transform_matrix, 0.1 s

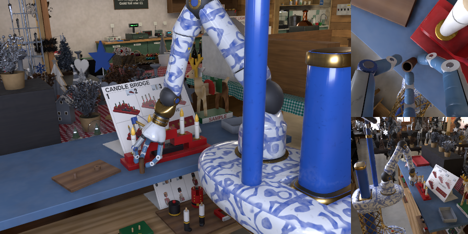R 392 248 49, 16 41 -90, 14 -91 -39, 32, tips 0 -23 147, 21 12 146, -21 12 146. Base. Camera -634 700 547, 83 -48 -29, -51 -86 -3
matrix: 0.978 0.136 0.161 0.392 0.059 -0.911 0.408 0.248 0.202 -0.390 -0.898 0.049; gripper: 0.032; thumb: 0.000 -0.023 0.147; index: 0.021 0.012 0.146; middle: -0.021 0.012 0.146
base: 0.000 0.000 0.000

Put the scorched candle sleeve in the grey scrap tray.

matrix: 0.977 0.136 0.163 0.393 0.058 -0.911 0.409 0.249 0.204 -0.390 -0.898 0.046; gripper: 0.024; thumb: 0.000 -0.018 0.147; index: 0.018 0.010 0.146; middle: -0.017 0.010 0.146
